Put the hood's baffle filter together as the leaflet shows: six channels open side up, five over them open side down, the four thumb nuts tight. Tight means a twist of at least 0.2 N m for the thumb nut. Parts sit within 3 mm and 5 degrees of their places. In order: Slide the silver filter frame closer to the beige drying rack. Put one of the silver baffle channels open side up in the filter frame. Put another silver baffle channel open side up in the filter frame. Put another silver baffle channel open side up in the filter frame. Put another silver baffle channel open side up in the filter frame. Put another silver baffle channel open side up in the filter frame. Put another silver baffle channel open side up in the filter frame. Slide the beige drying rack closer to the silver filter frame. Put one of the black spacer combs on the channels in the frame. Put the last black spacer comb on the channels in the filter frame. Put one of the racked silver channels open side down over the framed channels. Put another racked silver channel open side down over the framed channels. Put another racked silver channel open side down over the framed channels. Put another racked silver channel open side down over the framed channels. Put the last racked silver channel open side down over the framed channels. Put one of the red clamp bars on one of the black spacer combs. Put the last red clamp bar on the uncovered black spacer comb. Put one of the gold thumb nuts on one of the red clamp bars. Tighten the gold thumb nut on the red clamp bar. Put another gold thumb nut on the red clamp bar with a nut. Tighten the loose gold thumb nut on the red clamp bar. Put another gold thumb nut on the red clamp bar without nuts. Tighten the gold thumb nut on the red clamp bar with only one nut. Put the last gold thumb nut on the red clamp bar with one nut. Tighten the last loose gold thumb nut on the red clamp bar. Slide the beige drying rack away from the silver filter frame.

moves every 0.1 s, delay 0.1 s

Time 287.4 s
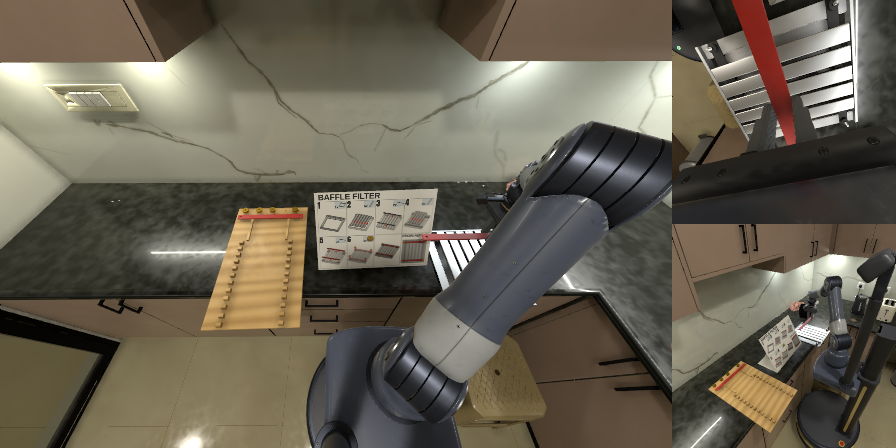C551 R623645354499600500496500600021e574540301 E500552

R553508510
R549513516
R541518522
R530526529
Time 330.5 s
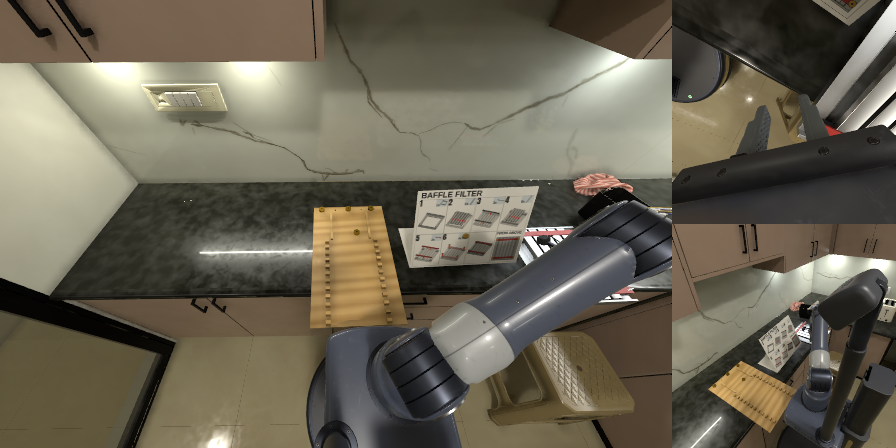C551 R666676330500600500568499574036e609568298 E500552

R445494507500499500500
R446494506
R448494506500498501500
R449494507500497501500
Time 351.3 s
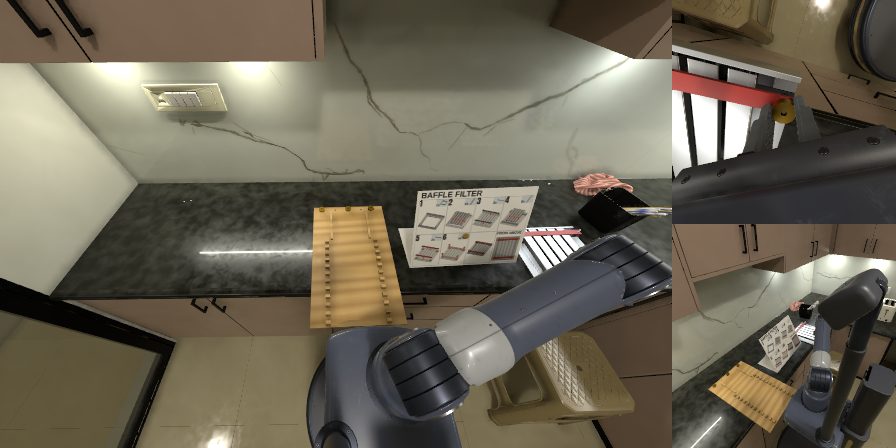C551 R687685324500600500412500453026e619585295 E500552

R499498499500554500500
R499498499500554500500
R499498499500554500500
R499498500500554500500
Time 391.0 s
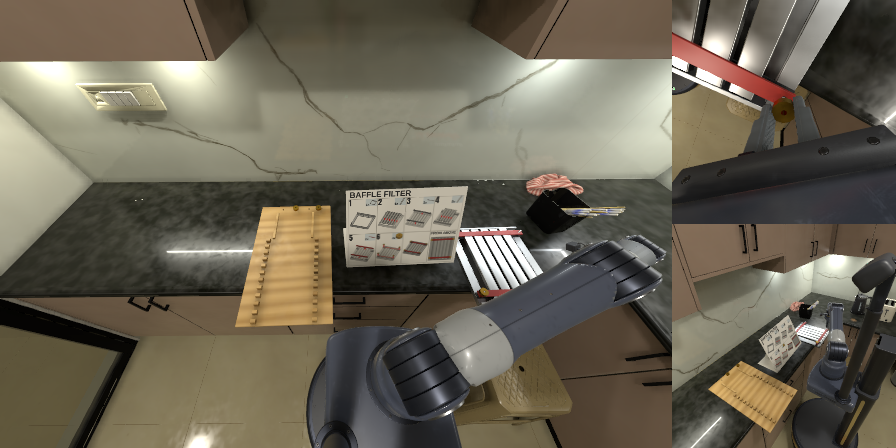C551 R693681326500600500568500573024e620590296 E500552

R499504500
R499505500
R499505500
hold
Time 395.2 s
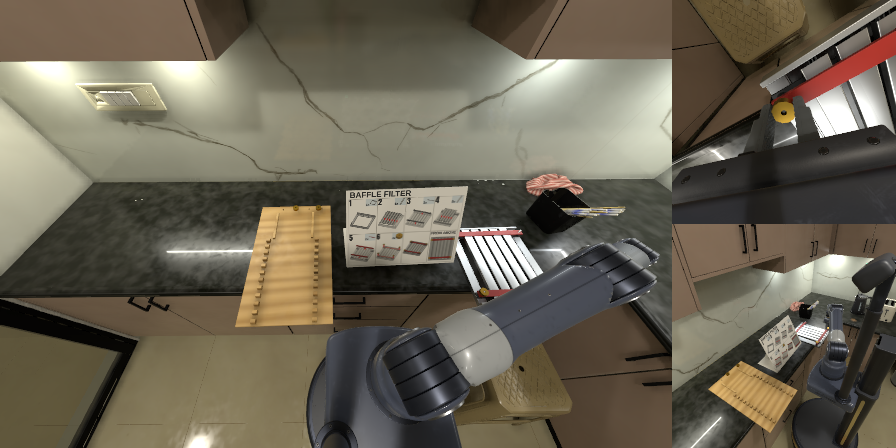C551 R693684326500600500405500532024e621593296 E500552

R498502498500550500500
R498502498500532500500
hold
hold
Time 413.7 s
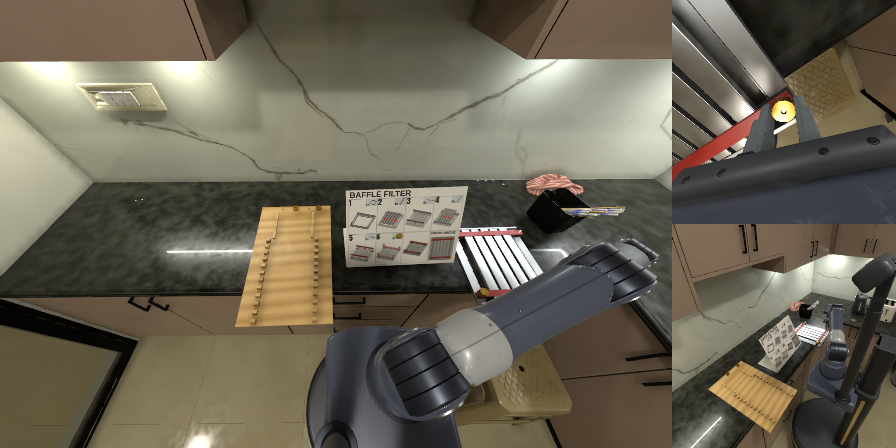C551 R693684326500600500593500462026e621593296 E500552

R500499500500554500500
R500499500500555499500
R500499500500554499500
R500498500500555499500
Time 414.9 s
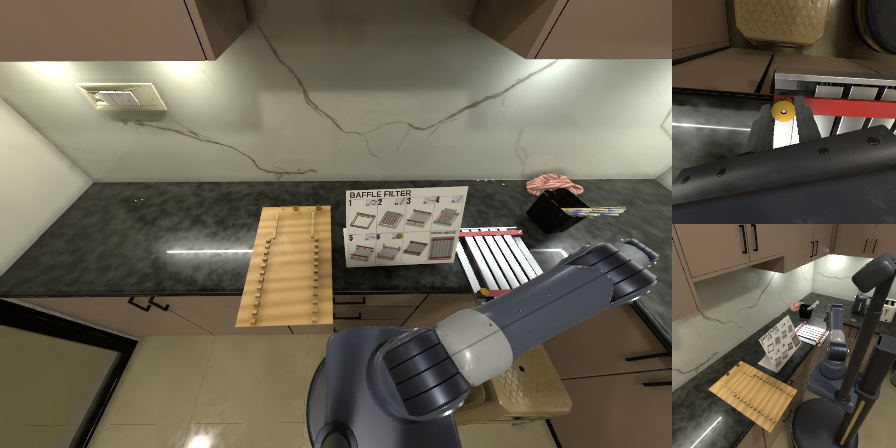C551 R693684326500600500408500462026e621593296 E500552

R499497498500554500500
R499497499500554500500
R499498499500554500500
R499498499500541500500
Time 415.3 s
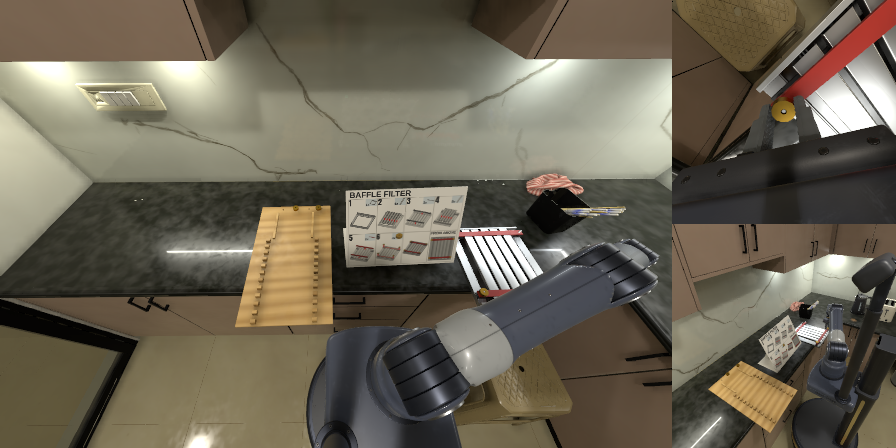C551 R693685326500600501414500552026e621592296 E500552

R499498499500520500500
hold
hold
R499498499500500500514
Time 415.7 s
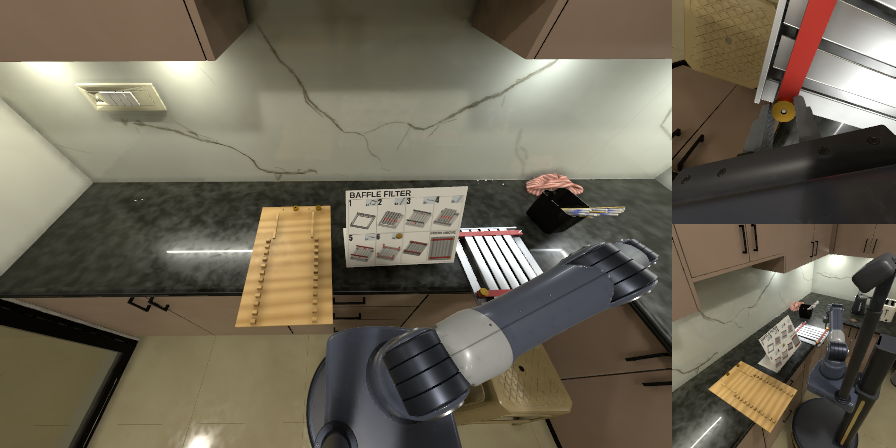C551 R693685326500600501439500580026e621592296 E500552

R499498499500500500507
R499498499
hold
R499500500500496500500
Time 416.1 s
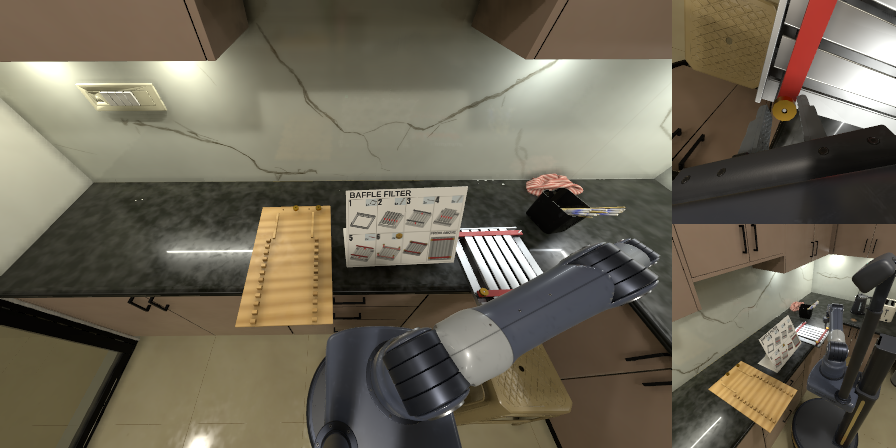C551 R693684326500600501439500580033e621592296 E500552

R498500500500477500500
R499499500500457500500
R499498500500448500500
R499499499500446500500
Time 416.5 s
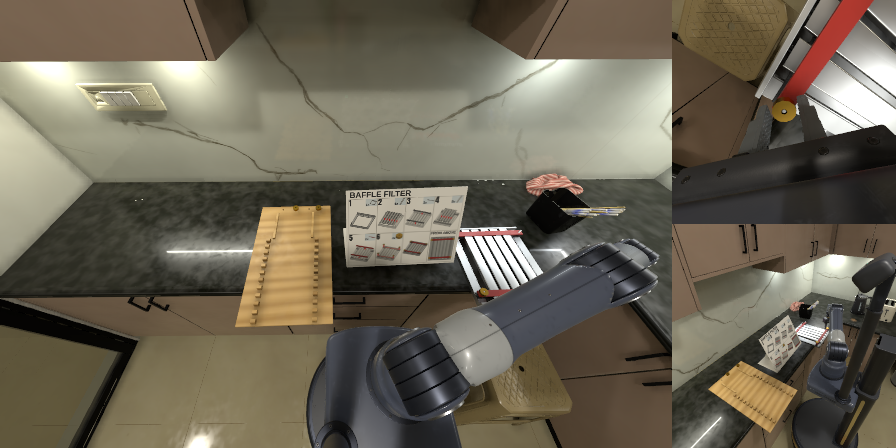C551 R693684326500600501417500555033e621592296 E500552

R499499499500445499500
R500499500500446499500
R499498500500446500500
R499499500499447500500
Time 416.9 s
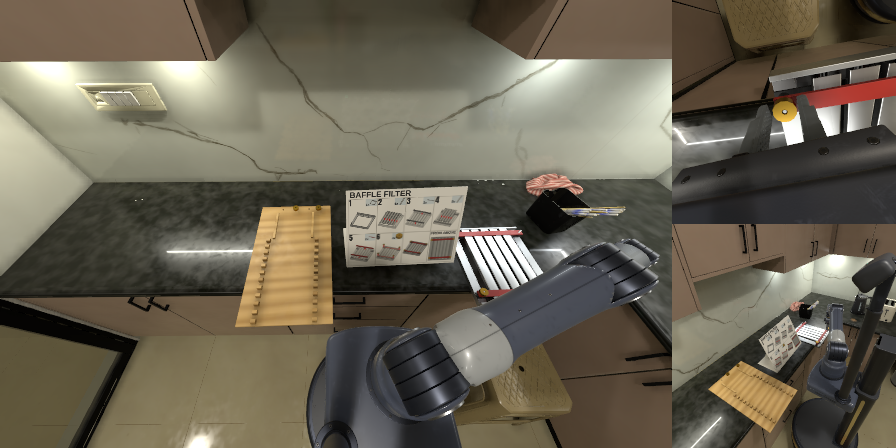C551 R693684326500600500403501476033e621592296 E500552

R499499499500445500500
R499499499500445500500
R499499499500446500500
R499499500500447500500
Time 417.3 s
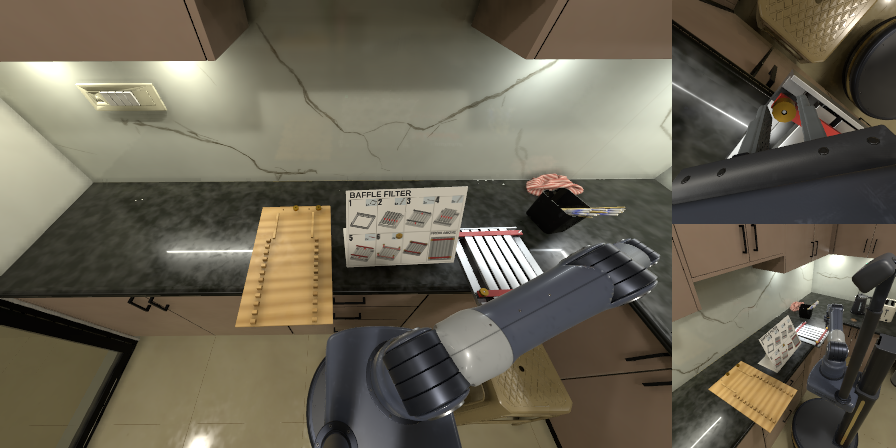C551 R693684326500600500452500412033e621592296 E500552

R499499500500446500500
R499499500500446500500
R499499500500446500500
R499499500500445500500
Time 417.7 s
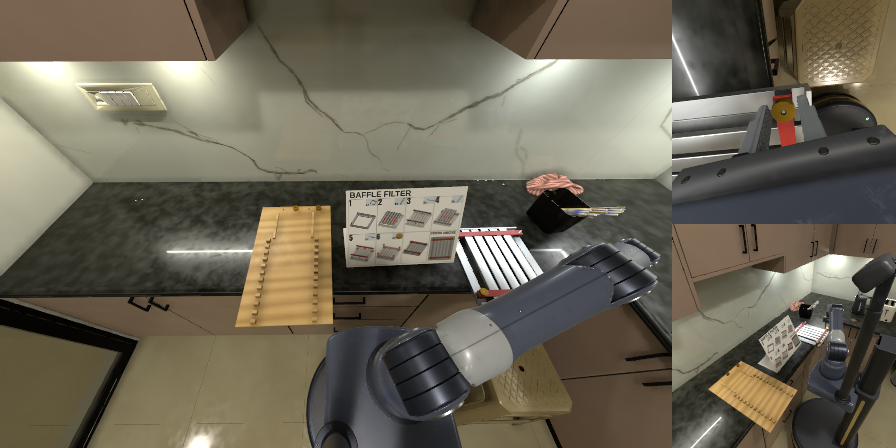C551 R693684326500600500531500405033e621593296 E500552

R499499500500446499500
R499499499500447499500
R499499499500446500500
R499500499500446500500
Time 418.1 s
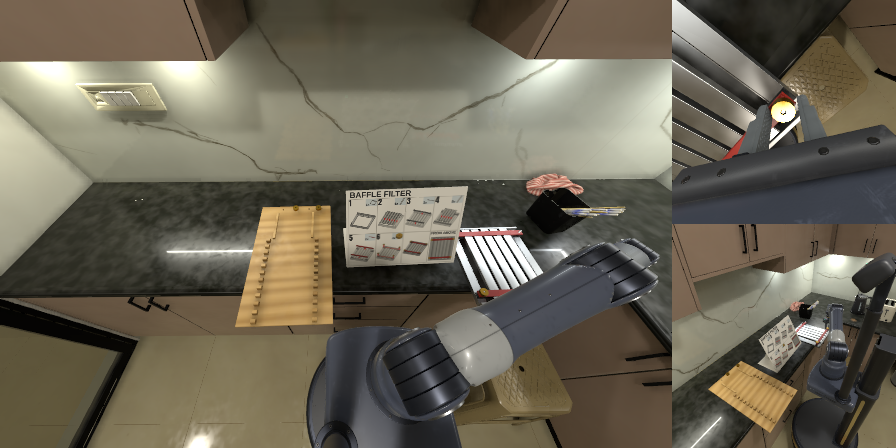C551 R693684326501600500586500449033e621592296 E500552

R499500500500446500500
R499499500500446500500
R499499500500446500500
R499499500500446499500
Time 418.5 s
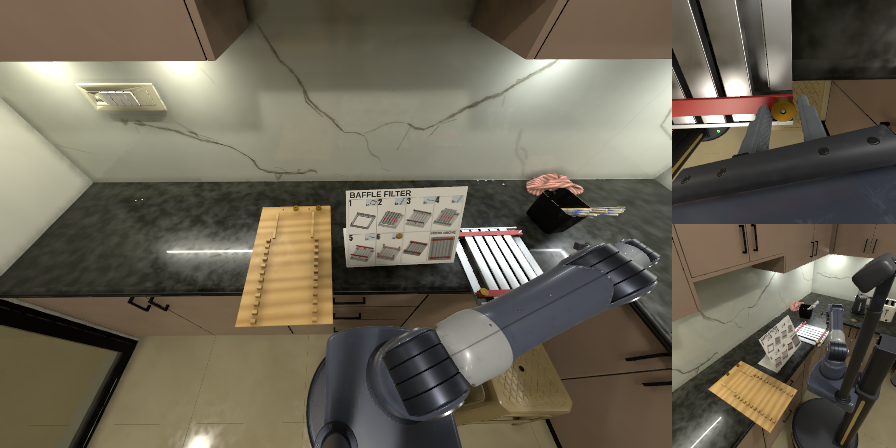C551 R693684326500600500592500538033e621593296 E500552

R499499500500446499500
R499498499500447500500
R499499499500446500500
R499499500500450500500
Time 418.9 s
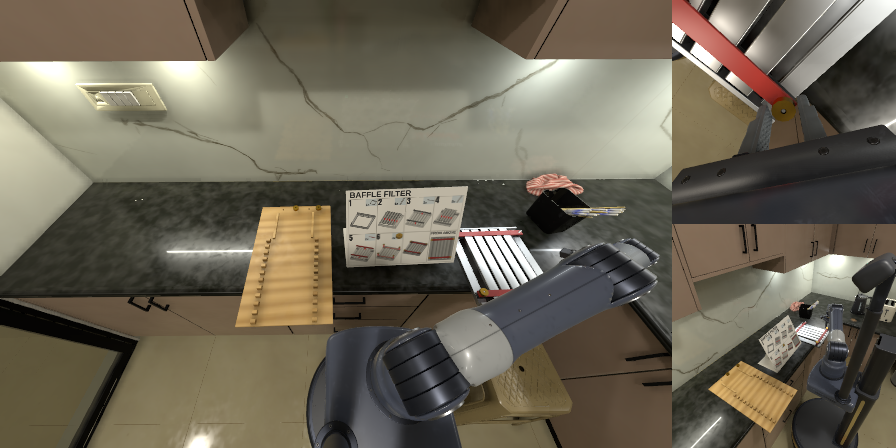C551 R693684326500600500535500594033e621593296 E500552

R499499500500468499500
R499499500500493499467
R499498500500520500500
R499499500500540500500
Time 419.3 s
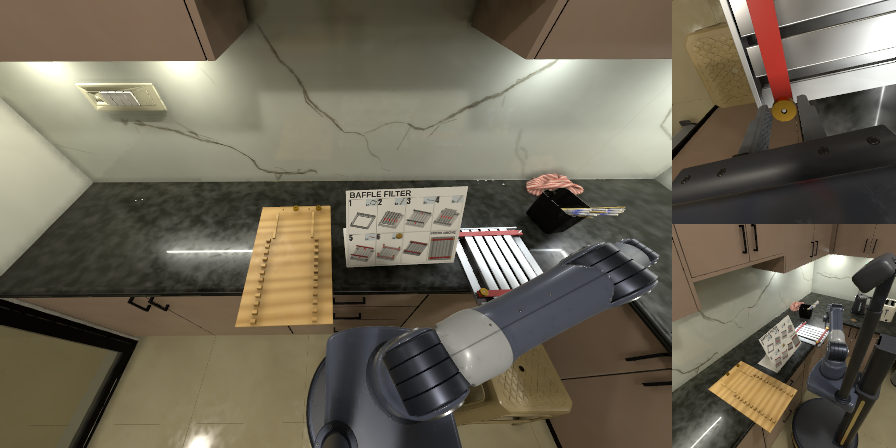C551 R693684326500600500489500599031e621592296 E500552

R499499499500549500500
R499499499500551500500
R499499500500551500500
R499499500500551500500
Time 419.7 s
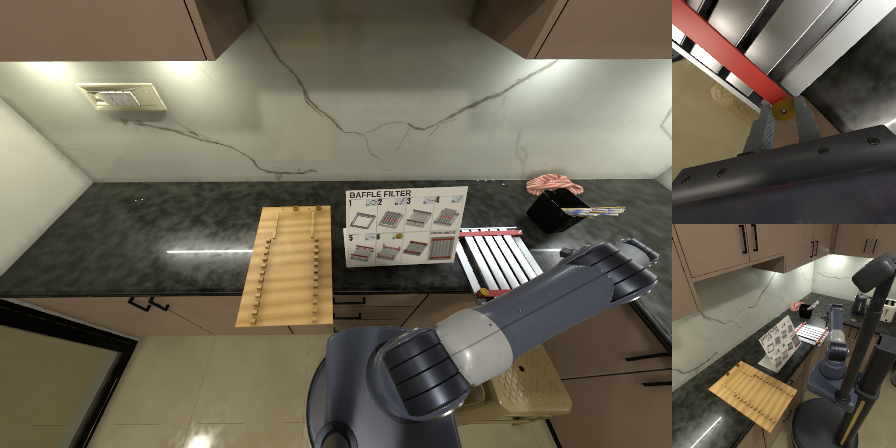C551 R693684326500600500554500584026e621592296 E500552

R499499500500551500500
R500499500500551500500
R500499500500551500500
R500499500500551500500
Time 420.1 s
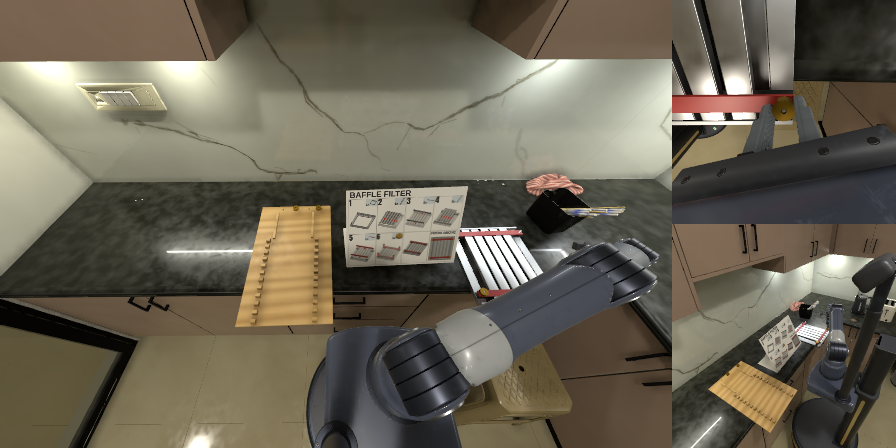C551 R693684326500600500597500523026e621593296 E500552

R500499500500551500500
R500499500500551500500
R500499500500551499500
R500499500500550499500
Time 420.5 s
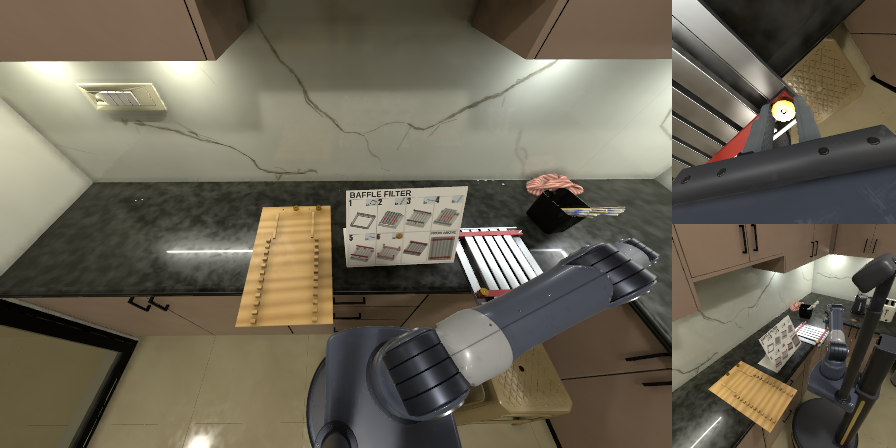C551 R693684326500600500585500448026e621593296 E500552

R500499500500551499500
R500499500500552499500
R500499500500551499500
R500499500500551500500
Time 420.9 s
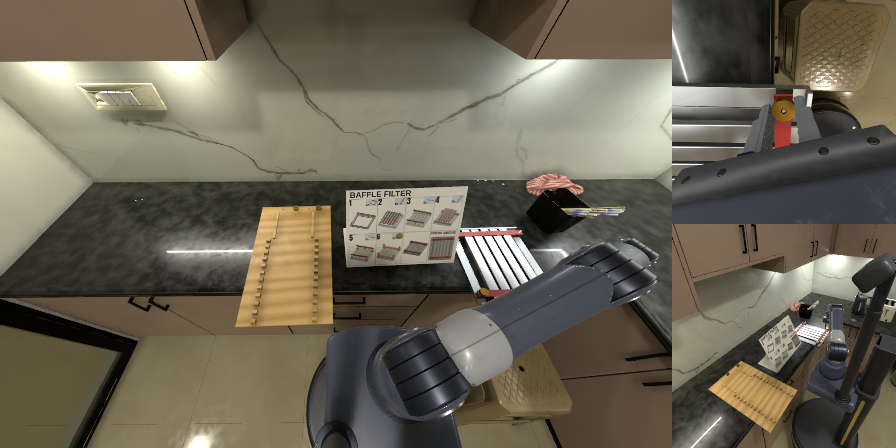C551 R693684326500600500526500403026e621593296 E500552

R500499500500550500500
R500499500500551499500
R500499500500551499500
R501499500500548499500
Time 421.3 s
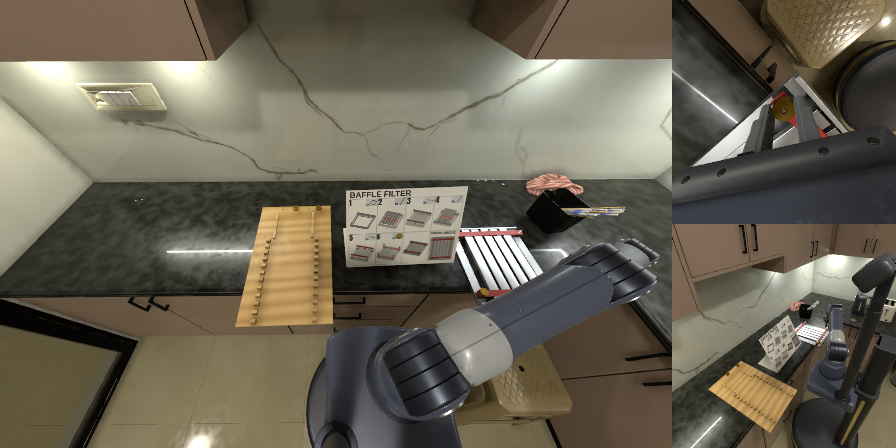C551 R693684326499600500460500408026e621593296 E500552

R500499500500529500500
R500499500500510500500
hold
hold
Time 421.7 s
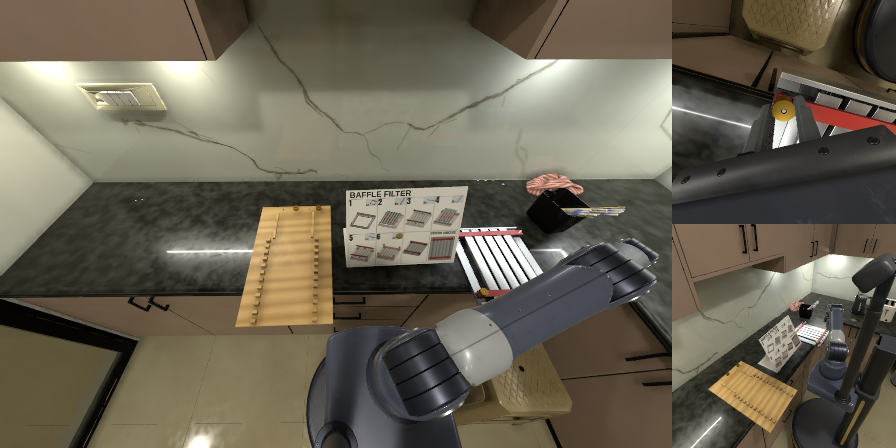C551 R693684326500600500418500443026e621593296 E500552

R500498499500521500500
R500498499500537500500
R500498499500527499500
hold
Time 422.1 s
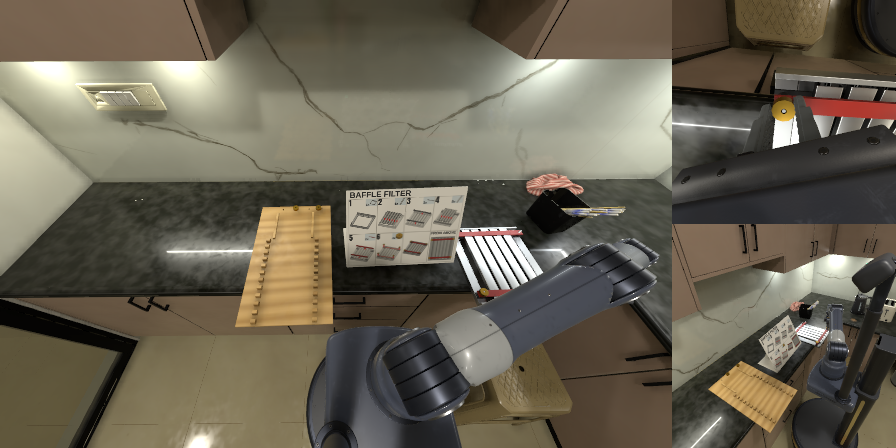C551 R693684326499600500406500467026e621593296 E500552

R499498500500502500500
hold
hold
R500499500500519500500
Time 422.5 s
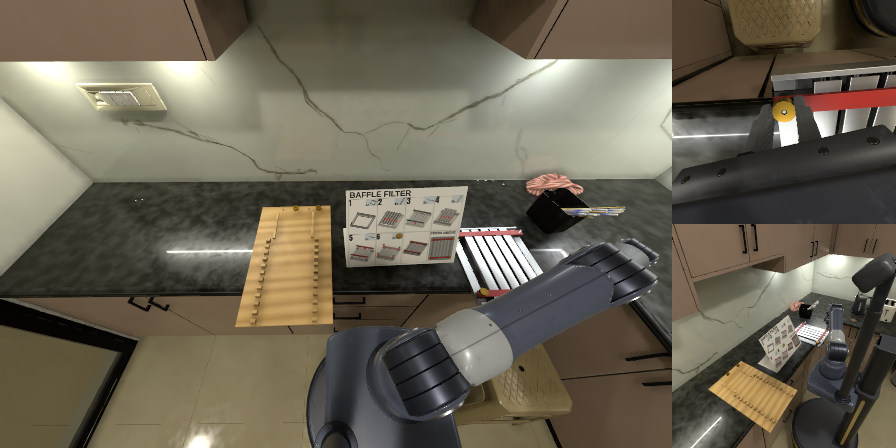C551 R693684326500600500403500476026e621592296 E500552

R500499500500539500500
R500499500500546499500
R500498500500543499500
R500498500500526499500
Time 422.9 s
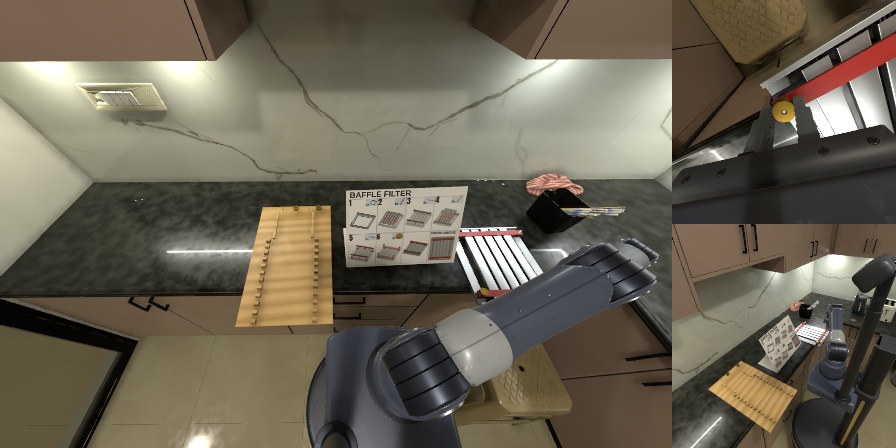C551 R693684326500600500404500529025e621593296 E500552

hold
R500498500501503500500
hold
hold
R500498500500501500514
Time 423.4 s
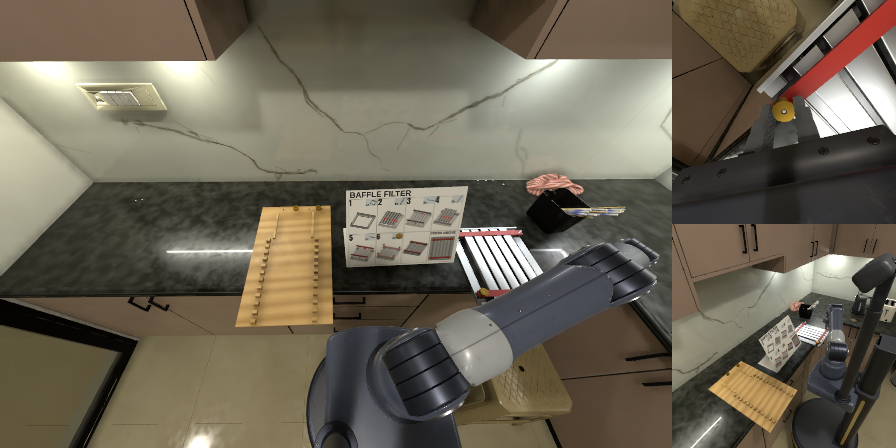C551 R693684326500600500409500542025e621593296 E500552

R500498500500501499512
hold
hold
R499499499
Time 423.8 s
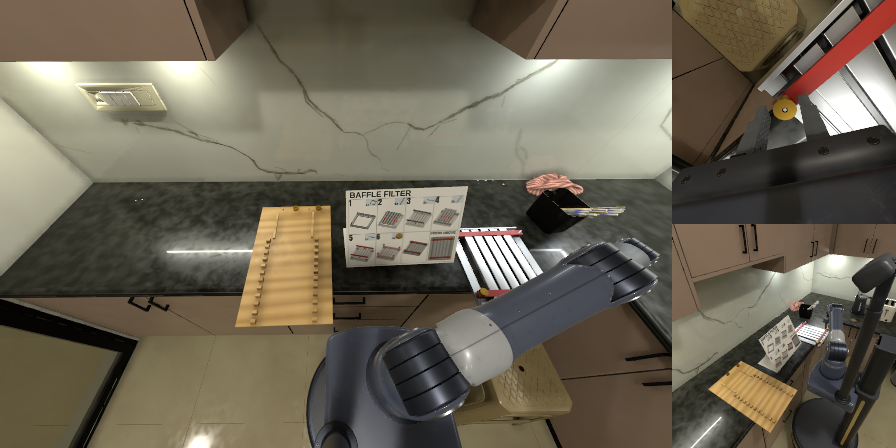C551 R693684326501600500410501543037e621592296 E500552

R499493499
R498486500
R498483500
R498486500
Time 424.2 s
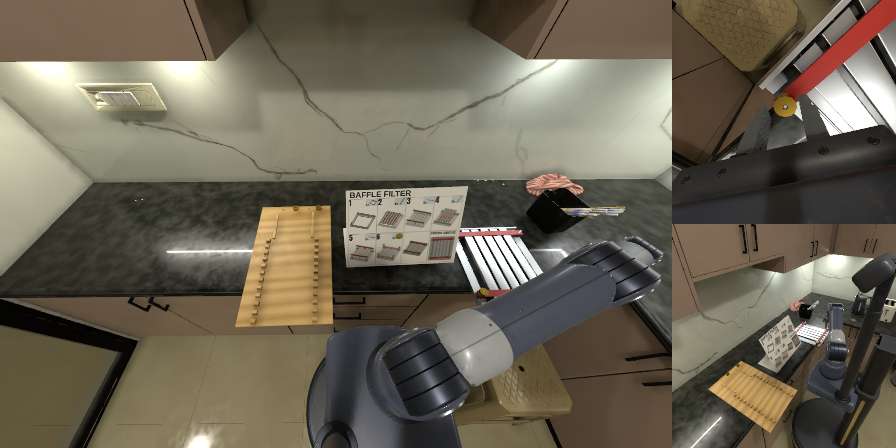C551 R693681326501600500410500543037e620590296 E500552

R499492500
hold
hold
R499499499 B500501500
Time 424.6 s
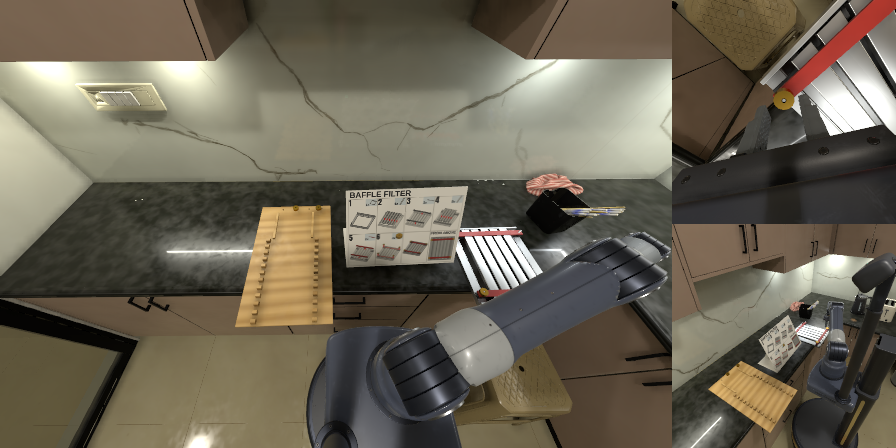C551 R693678326500600500410500543037e620588295 E500552

B500508500
B500520500
R497498500500500500500 B500535500
B500547501
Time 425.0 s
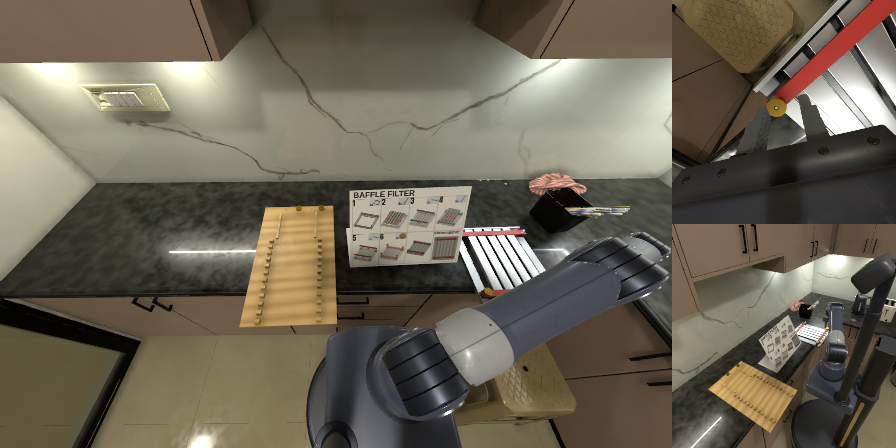C551 R692678326500600500410500543037e620588295 E500552

B500554501
B501558501
B501557501
B500553501
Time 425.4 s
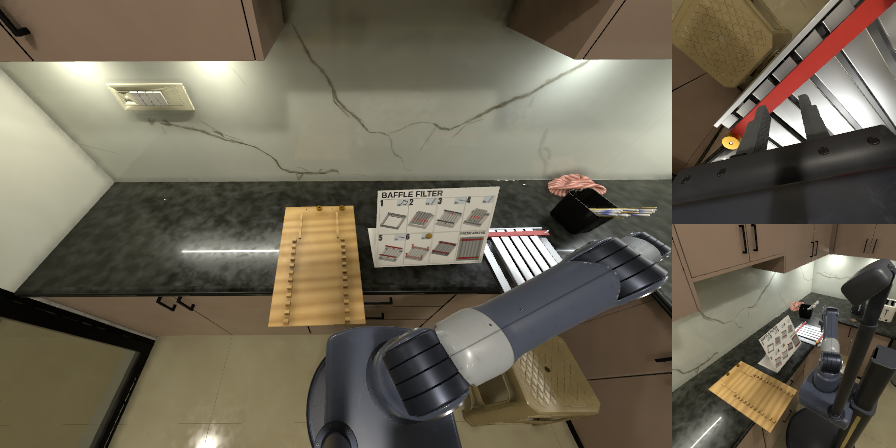C551 R692677326500600500410500543037e623588295 E500552

B500545500
B500533500
B500520500
hold
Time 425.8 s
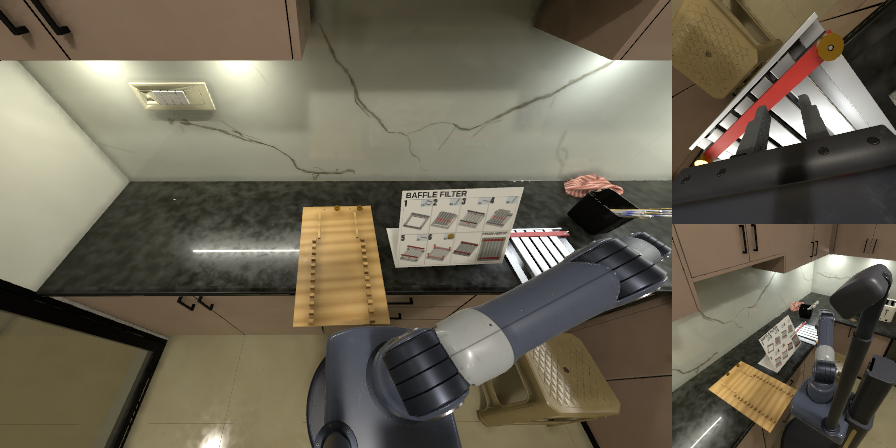C551 R693677326500600500410500543037e622588295 E500552

hold
hold
hold
hold
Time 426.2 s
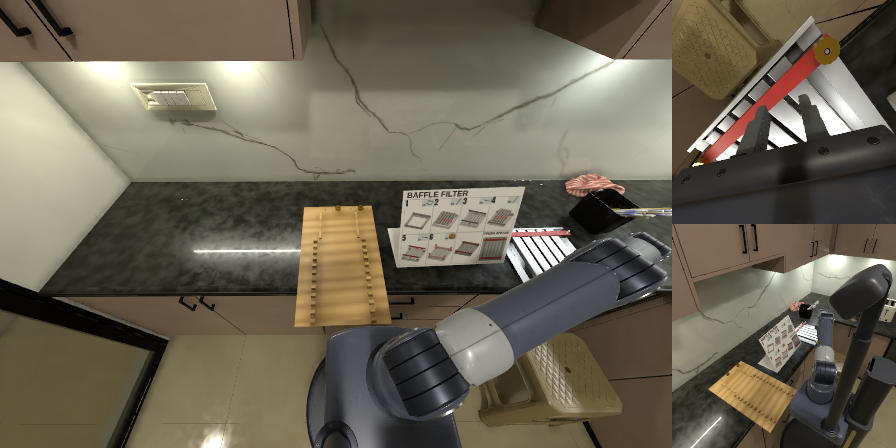C551 R693678326500600500410500543037e619588295 E500552

R488497501500496500500
R475494502500491500500
R460490504500486500500
R450488505500483500500
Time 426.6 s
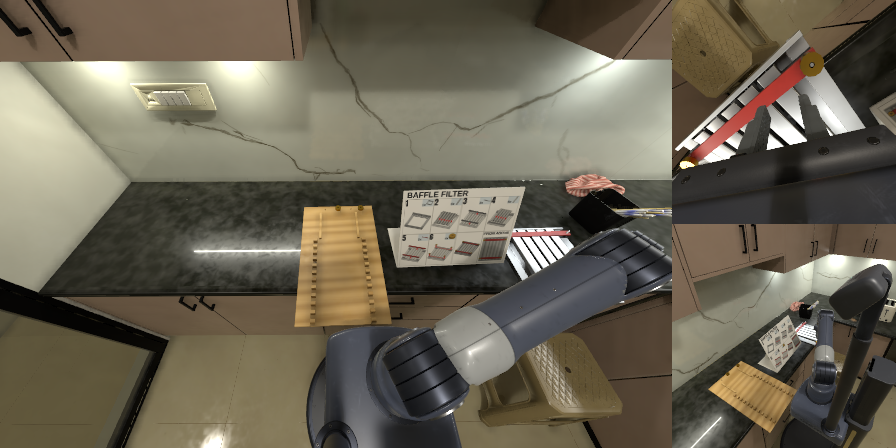C551 R685676327500600500406500535037e617582296 E500552

R446486506500481500500
R446486507500480500500
R446488508500481500500
R446489508500481501500
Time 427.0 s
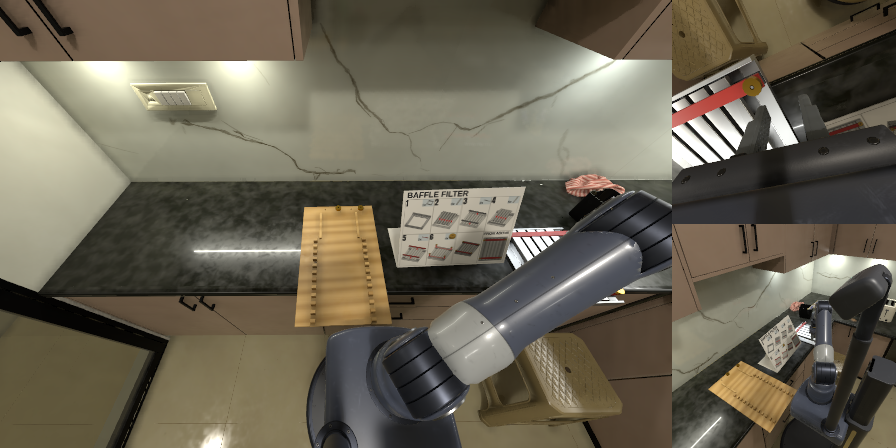C551 R663671330501600500400501506037e605562297 E500552

R446488509500481501500
R446487509500481501500
R448487508500481500500
R450487507500481500500
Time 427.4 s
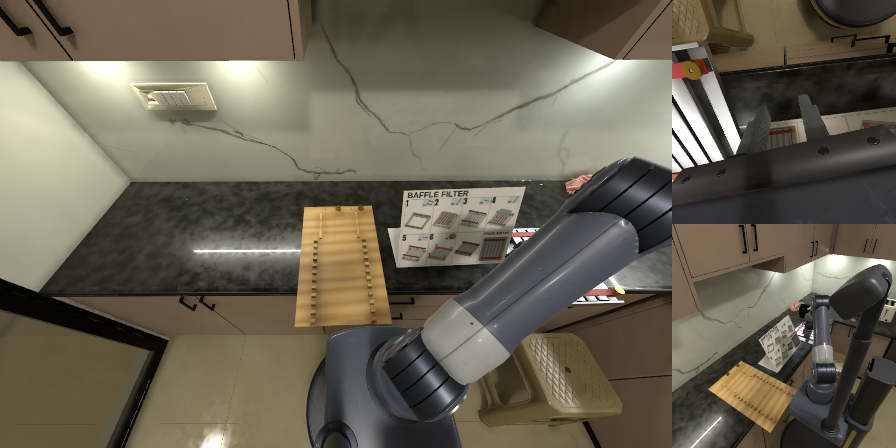C551 R642666333500600500402500481037e592549298 E500552

R450488507500481501500
R451488507500481501500
R451488508500480501500
R452489508500481501500
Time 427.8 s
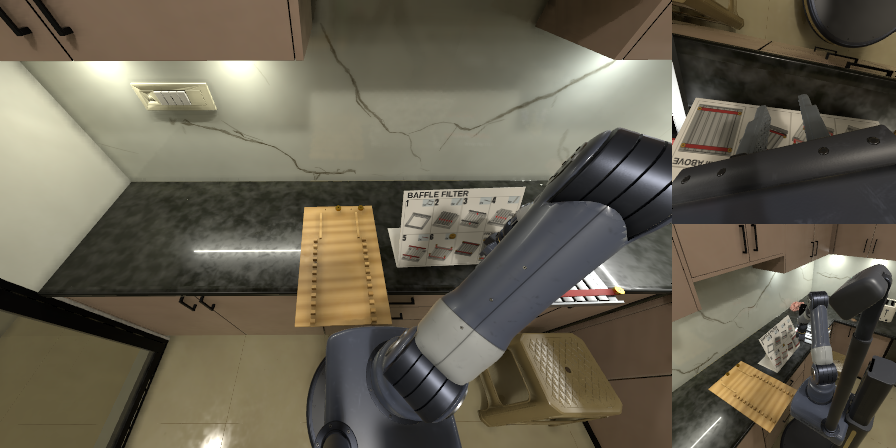C551 R618661337501600500413501450037e578540297 E500552

R452491508500481500500
R453492508500481500500
R456492508500481501500
R458493508499481501500
